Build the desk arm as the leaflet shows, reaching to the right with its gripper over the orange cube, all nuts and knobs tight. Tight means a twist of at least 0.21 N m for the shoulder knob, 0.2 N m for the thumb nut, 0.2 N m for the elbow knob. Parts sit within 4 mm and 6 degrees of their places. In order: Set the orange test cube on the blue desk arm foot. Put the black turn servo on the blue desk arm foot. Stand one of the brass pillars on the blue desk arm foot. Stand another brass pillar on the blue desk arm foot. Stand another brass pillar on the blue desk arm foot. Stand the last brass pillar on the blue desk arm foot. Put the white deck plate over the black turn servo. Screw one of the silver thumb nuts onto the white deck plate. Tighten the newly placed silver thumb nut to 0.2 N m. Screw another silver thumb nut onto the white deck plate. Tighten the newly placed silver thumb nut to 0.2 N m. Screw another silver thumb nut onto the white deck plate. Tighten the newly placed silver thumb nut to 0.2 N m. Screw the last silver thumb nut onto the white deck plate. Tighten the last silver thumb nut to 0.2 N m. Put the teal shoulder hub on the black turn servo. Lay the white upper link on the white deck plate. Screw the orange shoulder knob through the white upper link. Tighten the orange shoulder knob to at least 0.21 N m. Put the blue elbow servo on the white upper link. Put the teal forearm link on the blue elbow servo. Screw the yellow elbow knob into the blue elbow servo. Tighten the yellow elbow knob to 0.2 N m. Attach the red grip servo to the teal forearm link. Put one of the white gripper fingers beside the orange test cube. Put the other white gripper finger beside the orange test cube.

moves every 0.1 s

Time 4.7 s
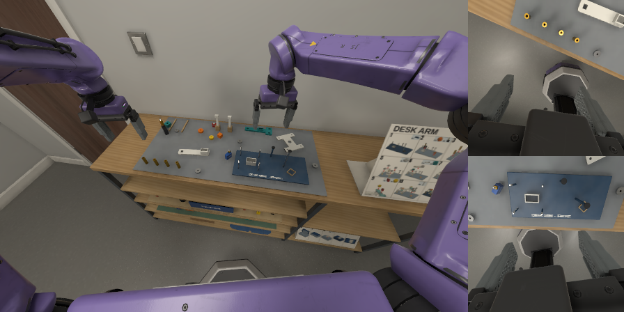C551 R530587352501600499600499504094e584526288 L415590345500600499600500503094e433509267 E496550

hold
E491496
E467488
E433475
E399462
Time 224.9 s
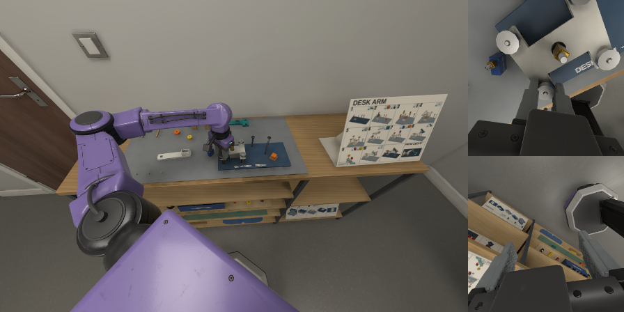C552 R615582255499600499434499425094e614551174 L489637357499600500569500428024e409572331 E534552

Re500499500 L500499500500568500500e500504500
L500499500500568500500
L500499501500567500500
L500499501500567500500
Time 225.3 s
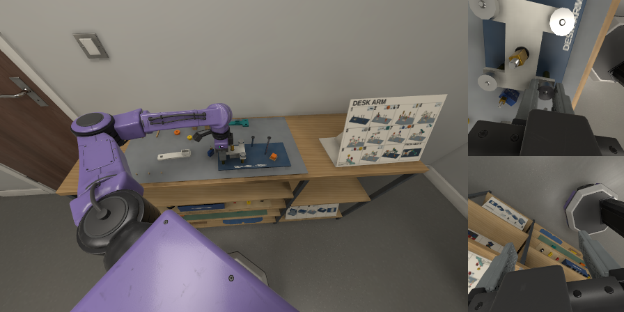C552 R615582255499600499434499425094e614551174 L488637357500600500495500400024e409574331 E534552

L499499501500567501500
L499499501500568501500
Re500500499 L499499501500568500500e500504500
L500499501500568500500
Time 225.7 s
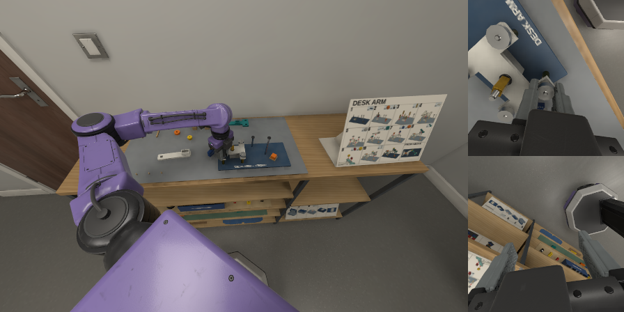C552 R615582255499600499434499425094e614551174 L487637357500600500424500435024e408574331 E534552

L500499501501567500500
L500499502501567500500
L500499502501567500500
L500499501500568500500e500503499
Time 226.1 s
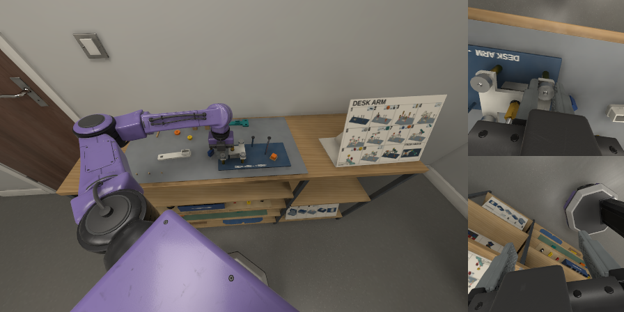C552 R615582255499600499434499425094e615551174 L487637358500600501401500510024e409575331 E534552

L500499501500568500500
L500499501500556500500
L500499501500535500500
L500499500
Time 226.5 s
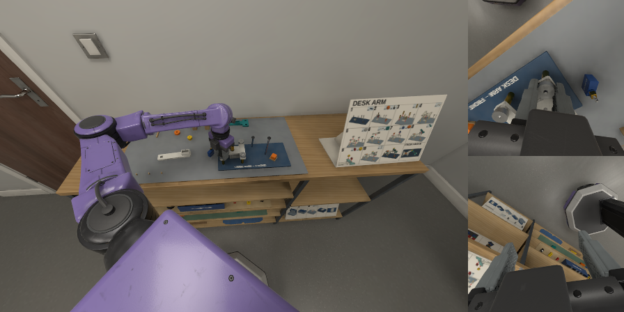C552 R615582255499600499434499425094e614551173 L487637359500600500429500570025e409576331 E534552

hold
hold
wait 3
L499498499
hold
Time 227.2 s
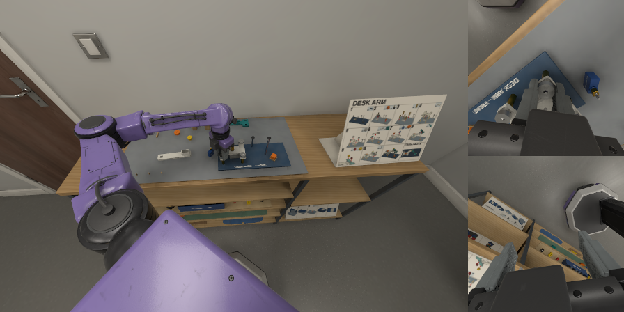C552 R615582255499600499434499425094e614551173 L487637359501600500431500572025e409576331 E534552

hold
hold
L499498499500522500500
L499498499500540500500
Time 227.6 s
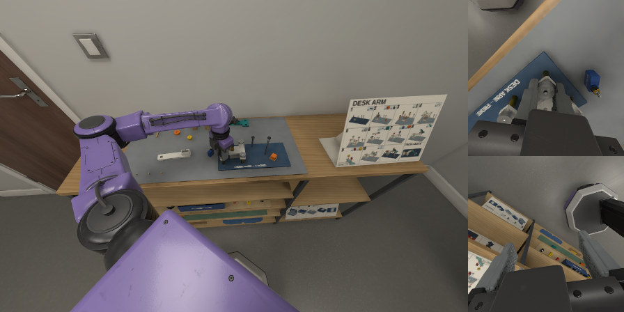C552 R615582255499600499434499425094e614551173 L487637359501600500440500580025e408576331 E534552

L500498500500539500500
L500498500500522500500
hold
L500499500
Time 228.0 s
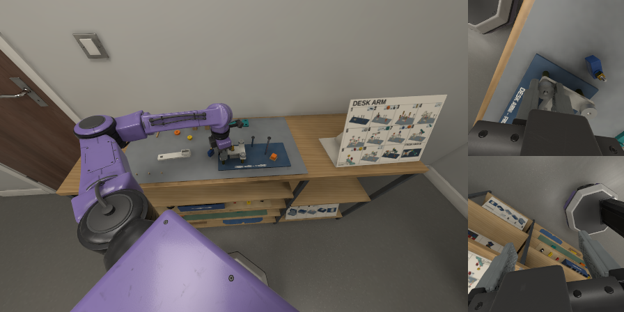C552 R615582255499600499434499425094e614551173 L487637359501600500463500593024e409576331 E534552

hold
L500499500500502500515
L500499500500502500510
hold
hold
